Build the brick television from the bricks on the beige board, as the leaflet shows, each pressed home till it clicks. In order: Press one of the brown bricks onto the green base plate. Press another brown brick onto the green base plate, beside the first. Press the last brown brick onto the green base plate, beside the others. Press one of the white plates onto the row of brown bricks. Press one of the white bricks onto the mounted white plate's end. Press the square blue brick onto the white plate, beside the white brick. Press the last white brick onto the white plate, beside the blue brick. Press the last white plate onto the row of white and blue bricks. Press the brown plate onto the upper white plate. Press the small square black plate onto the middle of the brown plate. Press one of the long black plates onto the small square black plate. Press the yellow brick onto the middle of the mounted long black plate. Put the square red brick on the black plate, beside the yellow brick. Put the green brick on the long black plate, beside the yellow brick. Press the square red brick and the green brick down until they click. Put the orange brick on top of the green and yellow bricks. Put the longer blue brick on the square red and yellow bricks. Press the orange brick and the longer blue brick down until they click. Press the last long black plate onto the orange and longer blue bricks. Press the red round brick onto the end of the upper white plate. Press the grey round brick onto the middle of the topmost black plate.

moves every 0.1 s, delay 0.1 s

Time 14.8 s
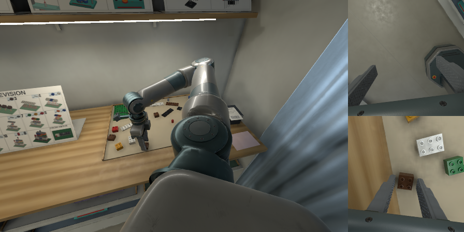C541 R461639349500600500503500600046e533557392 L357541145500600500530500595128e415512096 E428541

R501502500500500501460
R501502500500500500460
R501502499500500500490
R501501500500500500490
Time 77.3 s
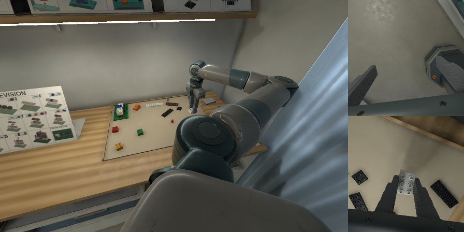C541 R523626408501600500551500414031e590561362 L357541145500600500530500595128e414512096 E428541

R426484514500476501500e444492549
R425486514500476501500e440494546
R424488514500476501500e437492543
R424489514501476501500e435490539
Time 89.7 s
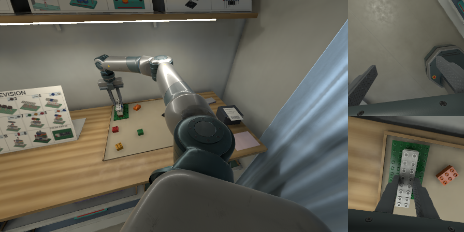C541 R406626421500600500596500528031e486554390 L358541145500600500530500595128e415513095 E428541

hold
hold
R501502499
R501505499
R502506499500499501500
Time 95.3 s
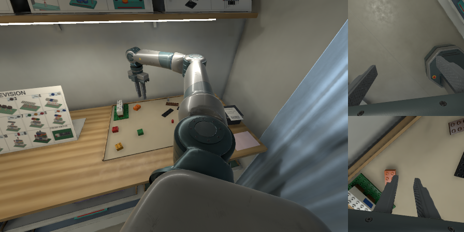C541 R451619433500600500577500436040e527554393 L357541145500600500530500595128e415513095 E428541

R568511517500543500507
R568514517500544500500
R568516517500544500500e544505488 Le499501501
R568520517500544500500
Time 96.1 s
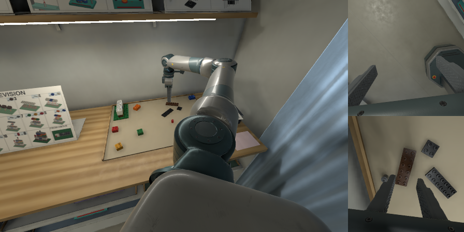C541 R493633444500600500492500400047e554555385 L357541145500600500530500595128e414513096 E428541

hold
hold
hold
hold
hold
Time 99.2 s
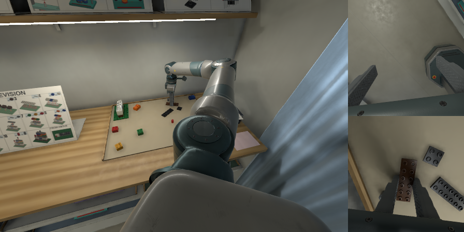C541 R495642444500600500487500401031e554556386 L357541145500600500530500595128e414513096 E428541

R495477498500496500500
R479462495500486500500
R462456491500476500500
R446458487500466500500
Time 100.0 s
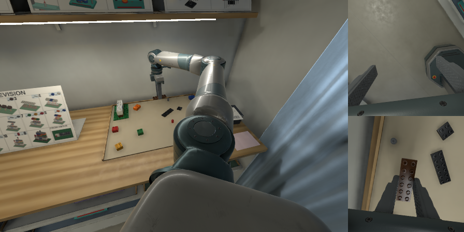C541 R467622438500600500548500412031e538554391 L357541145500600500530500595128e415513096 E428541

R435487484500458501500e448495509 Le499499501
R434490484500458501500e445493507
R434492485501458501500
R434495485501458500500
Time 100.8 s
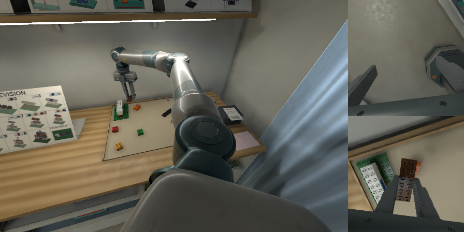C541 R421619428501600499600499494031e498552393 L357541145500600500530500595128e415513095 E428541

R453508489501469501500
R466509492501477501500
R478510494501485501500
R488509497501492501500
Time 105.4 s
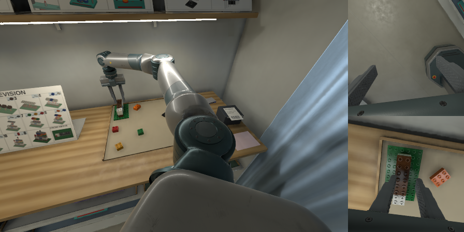C541 R411621425500600500597500526042e488553391 L358541145500600500530500595128e416512095 E428541

R572490504499513500497
R574498504499513500500
R573502504499514500500
R574505504499514499500
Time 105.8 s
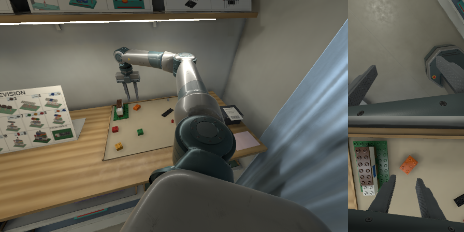C541 R435618426499600501599501511044e511552394 L357541145500600500530500595128e415513095 E428541

R574507504499514499500
R573508504499513499500
R573510504499513500504
R572511503500513500500
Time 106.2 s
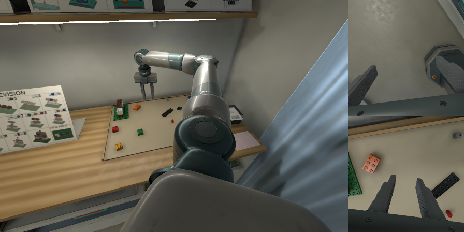C541 R463621428500600500600500492044e540554391 L357541145500600500530500595128e415512095 E428541

R572513503500514500500e556506481 Le499500501
R571515503500514499500e551507480
R571517504499514500500e549508478
R570521504499513500500
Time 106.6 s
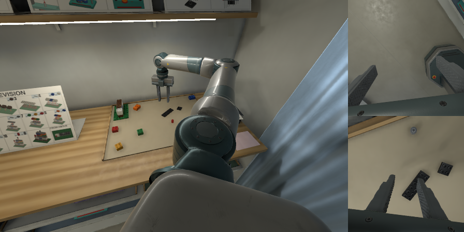C541 R485626430500600500597500478048e555556385 L357541145500600500530500595128e415513096 E428541

R567524503500512500500
R553524502500509499503
R536522501500506499500
R518514501500503500495
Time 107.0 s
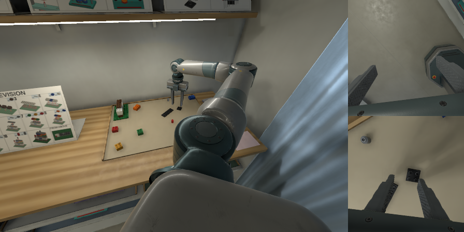C541 R506634431500600500594500465051e570557378 L357541145500600500530500595128e414513096 E428541

R508507500
hold
hold
hold
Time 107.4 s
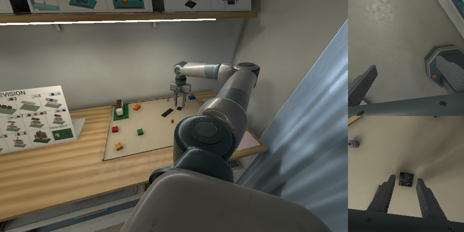C541 R509637431500600500593500463046e572557376 L357541145500600500530500595128e414512096 E428541

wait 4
R499499499
hold
hold
hold
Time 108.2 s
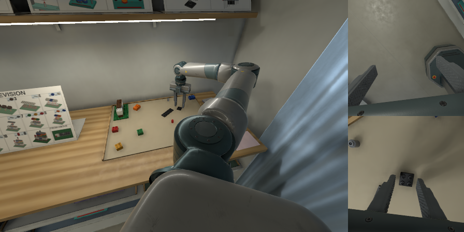C541 R509637431500600500593500463046e572556376 L357541145500600500530500595128e414513096 E428541

hold
R501504499
R501509498e498505501
R501512498
R500510498
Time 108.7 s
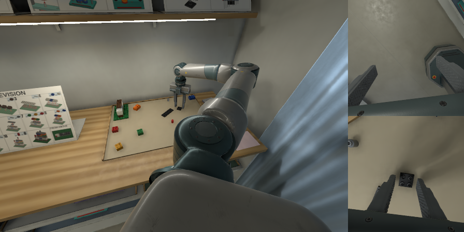C541 R509640431500600500593500463046e572558376 L357542145500600500530500595128e414513096 E428541

hold
hold
R501499499
R501499499500501500490
hold
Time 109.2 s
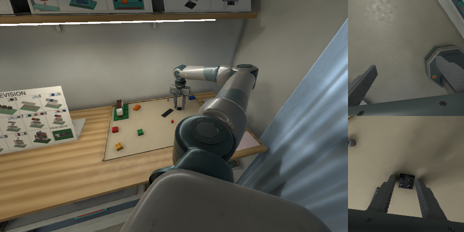C541 R509642431500600500593500463046e572558376 L357542145500600500530500595128e414513095 E428541

R501500499
hold
R501499499500500500495
hold
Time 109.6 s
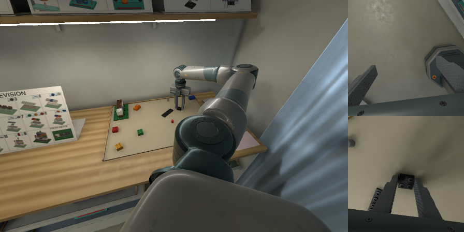C541 R509642431500600500593500463031e572558376 L357542145500600500530500595128e414513095 E428541

R500499500500500500490
R500499500500500500490
R500500499500500500490
R501500499
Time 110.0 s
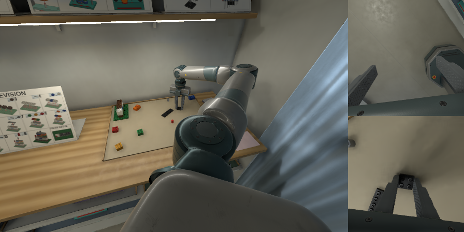C541 R508642431500600500593500463031e572558376 L357542145500600500530500595128e414513095 E428541

R501501499
R501501499
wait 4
R498490499500499500500
R492479499500498500500
R473467498500494500500
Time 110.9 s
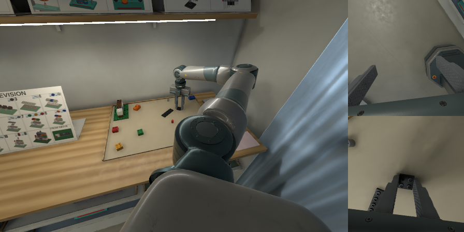C541 R508641431500600500593500463031e572558376 L357542145500600500530500595128e414513095 E428541

R453463497500491500500e472498517
R437465496500488499500e458498524
R430470495500487499500e450498526
R427476495500486500500
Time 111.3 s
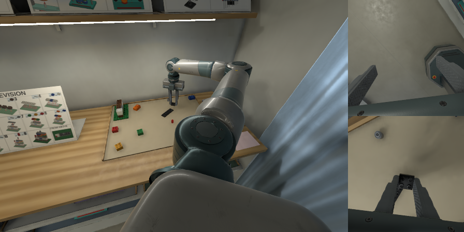C541 R492629430500600500596500473031e560556383 L357541145500600500530500595128e414513096 E428541

R426480495500486500500
R426483495500486501500
R425485494501486501500
R425487494501486501500
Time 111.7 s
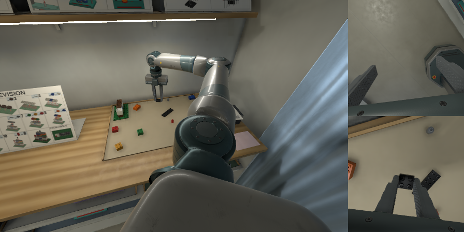C541 R470623429500600499599499488031e544555389 L357541145500600500530500595128e415512096 E428541

R424489495501486501500
R424491495500486500500e427493507
R424493495501486500500e426492503
R424495495501486500500
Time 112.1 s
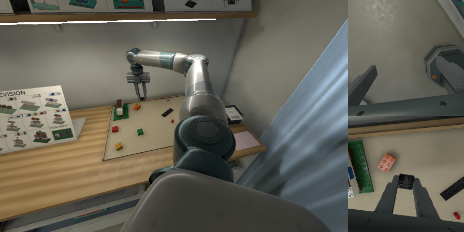C541 R440619427500600499600500507031e515553394 L357541145500600500530500595128e415513095 E428541

R426498495501486501500
R434501495501487501500
R445504496501489501500
R461507497501493501500
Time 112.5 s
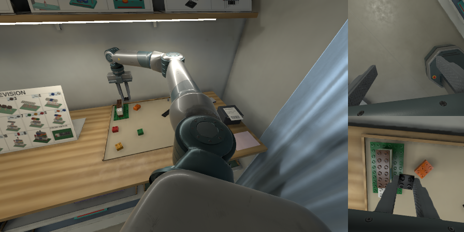C541 R415619425501600499597500523031e491552392 L357541145500600500530500595128e415513095 E428541

R474508498501495501500
R487507499
R495505500
R499503500
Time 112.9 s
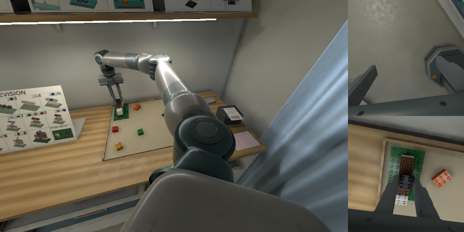C541 R406621425500600500596500529031e484552390 L358541145500600500530500595128e415513095 E428541

hold
R500500499
hold
hold
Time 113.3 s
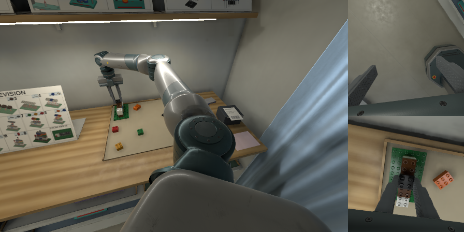C541 R405622425500600500596500529031e484553390 L358541145500600500530500595128e415513095 E428541

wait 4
R502499500
hold
hold
hold
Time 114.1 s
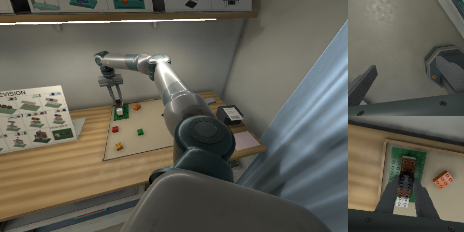C541 R406622425500600500596500529031e484553390 L358541145500600500530500595128e415513095 E428541

hold
R501502499499501501500
R501504498
R502505499499501501500
R501504499
R501503499
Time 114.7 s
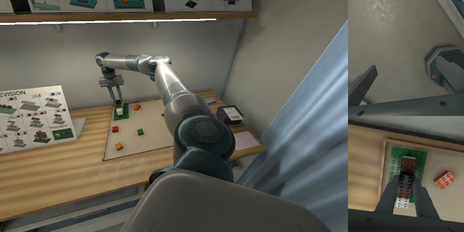C541 R406624425499600499596501528031e484554390 L358541145500600500530500595128e415513095 E428541

R501504499
R502507499
R503509500500500499500
R503510500
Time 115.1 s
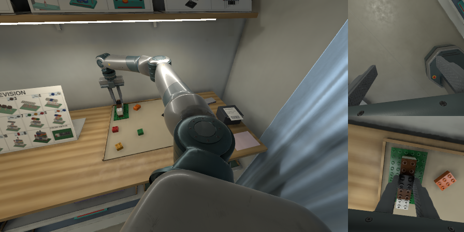C541 R406625425498600499596502528031e485555390 L358541145500600500530500595128e415513095 E428541

hold
hold
hold
R504510500
R504512500
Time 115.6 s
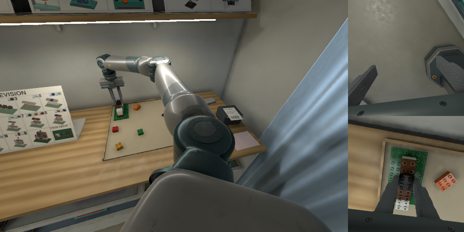C541 R406626425498600499596502528031e484555390 L357541145500600500530500595128e415513096 E428541

hold
R504512500
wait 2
R503506500500500499500
R501500499500500500500
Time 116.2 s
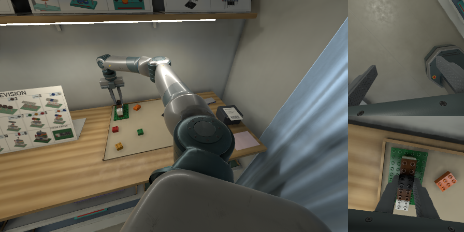C541 R405626426498600499596502528031e484555391 L357542145500600500530500595128e415513096 E428541

R501499499
R501499499500500500515
R501499499500500500511
hold
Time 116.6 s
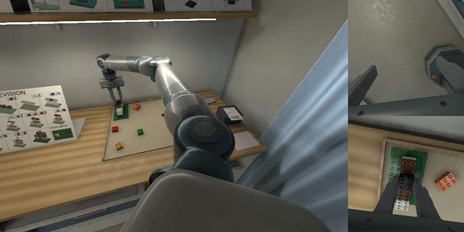C541 R406626425498600499596502528046e485555390 L357541145500600500530500595128e415512095 E428541

hold
R502497499
R504488499
R510478496500501500500
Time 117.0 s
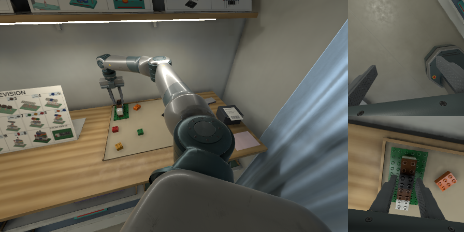C541 R406626425498600499596502528042e485554390 L358541145500600500530500595128e415513095 E428541

R529472489500503500500
R550473480500505499504
R566480475500507499500e570494510
R572487472500508499497e574498506
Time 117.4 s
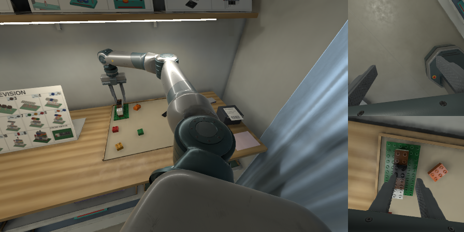C541 R414618422498600500597502525046e496552392 L358541145500600500530500595128e416513095 E428541

R573494471499508499500e575501501
R574498470499508499500
R574500470499508499500
R574502471499508499500
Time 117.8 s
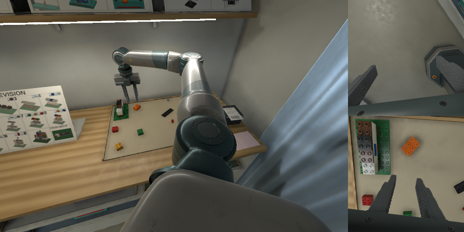C541 R441615411499600501599501515043e529553393 L357541145500600500530500595128e415513095 E428541

R574504471499508499500
R574505471498508499505
R574506470499508499500e568509474
R573507470499508499497e567511470
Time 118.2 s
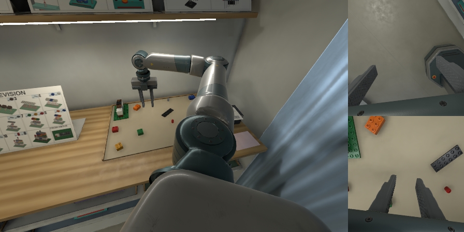C541 R466616401499600501600501505048e554555386 L357541145500600500530500595128e415513096 E428541

R573509470499508499500e567513465
R573511471499508499500e566510460
R573513471499508500500e567509453
R572514471499508500500e564509448
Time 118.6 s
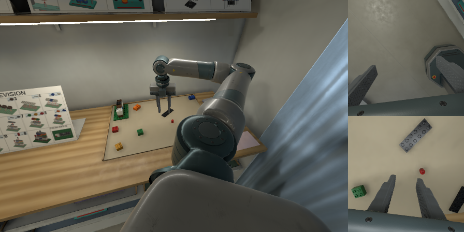C541 R488619393500600501600500497045e572559377 L357541145500600500530500595128e415513096 E428541

R571515471499508500500e561507443
R571518471499508499504e557506439
R570523472499508499500e554506434
R565527474499507499497e546509435
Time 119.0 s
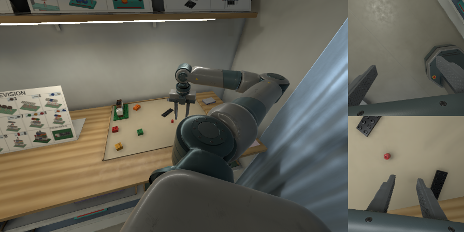C541 R516626382500600500599500486049e598562351 L357541145500600500530500595128e414513096 E428541

R550528480499506500500
R533527486
R517518493500502500500
hold
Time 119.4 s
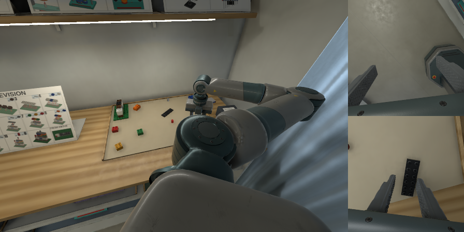C541 R531634376499600500598501480046e607564338 L357541145500600500530500595128e414513096 E428541

hold
hold
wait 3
R500500501
hold
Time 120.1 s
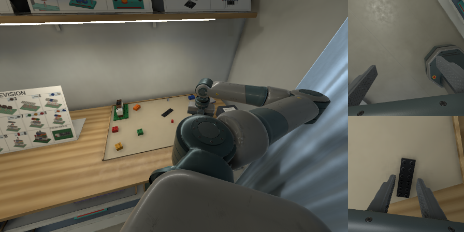C541 R533637375500600500598500480046e608564336 L357541145500600500530500595128e414512096 E428541

hold
hold
hold
R501502499
R500504498
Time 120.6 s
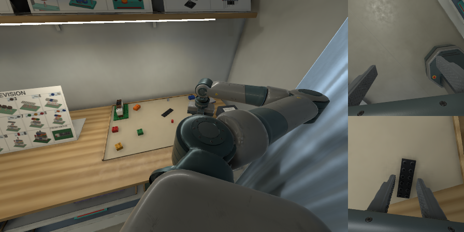C541 R532637375500600500598500480046e608565336 L357541145500600500530500595128e414512096 E428541

R500507498
R500509499
R501510499
R501509500e499505500
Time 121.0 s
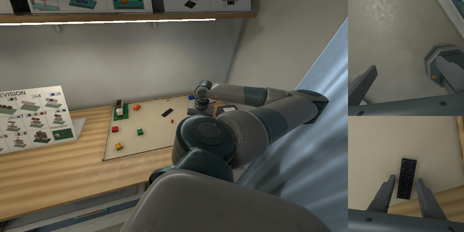C541 R532639375500600500598500480046e608565336 L357541145500600500530500595128e414512096 E428541

Re499504500
R501503500
hold
hold
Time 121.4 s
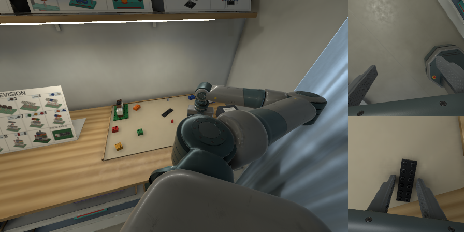C541 R532642375500600500598500480046e607566336 L357541145500600500530500595128e414513096 E428541

hold
R501499499500500500460
R501499499500500500460
R501500500500500500460
R501500500500500500490
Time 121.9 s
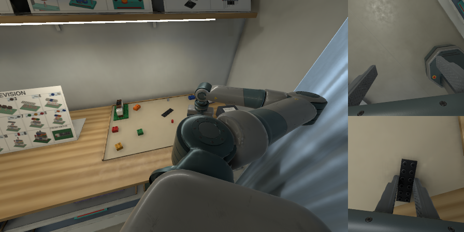C541 R532642375500600500598500479031e607566336 L357541145500600500530500595128e414513096 E428541

R501500500500500500490
R500501500500500500490
R500502500
hold
hold
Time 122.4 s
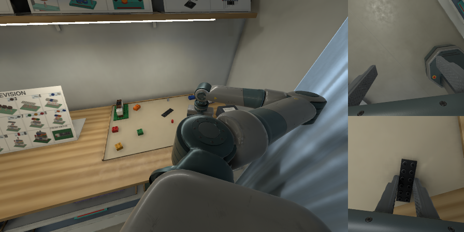C541 R532642375500600500598500479031e607566337 L357541145500600500530500595128e414513096 E428541

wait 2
R499491500
R494479502500499500500e497495507
R479466509500497500500e488491524
R461460515500496500500e475489544
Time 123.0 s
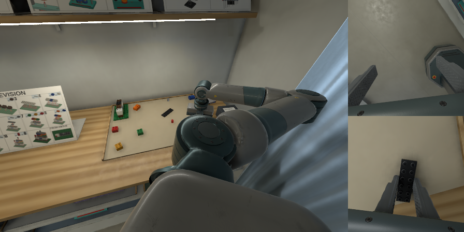C541 R531638375500600500598500480031e607565337 L357541145500600500530500595128e414512096 E428541

R446462522500494500500e461489560
R439467524500493500500e452492564
R435474526500492500500e445492564
R434478526500493501500e442493559
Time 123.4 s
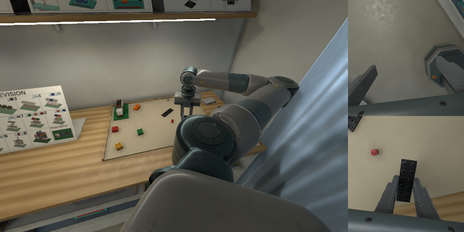C541 R510624384501600500599499488031e591562360 L357541145500600500530500595128e414513096 E428541

R433481526500493501500e441491554
R433482526500492501500e438491549
R432484527501492500500e435490545
R432486527501492500500e433491540
